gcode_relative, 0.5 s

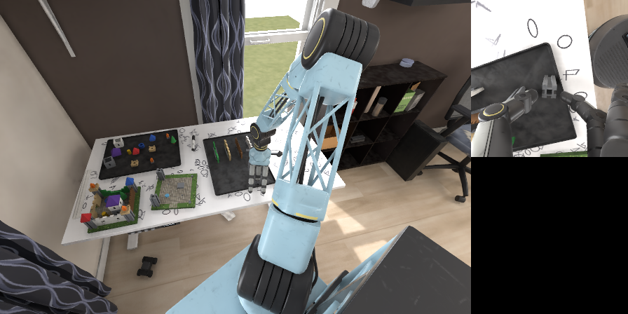R 483 -365 89, 0 0 -100, -72 70 0, 41, tips 0 -34 176, 30 121 160, 0 30 177, -30 124 158. Base. Camera 3 153 923, 55 -43 -72, -62 -79 0

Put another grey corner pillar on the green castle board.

G91 G1 X-0.2 Y0.3 Z-28.6 A0.1 B0.0 C-0.5 S43.0
M100 (thumb) 0.0 -0.5 0.0
M100 (index) 0.0 0.6 -0.4
M100 (middle) 0.0 2.7 0.5
M100 (ring) 0.0 2.5 -1.5
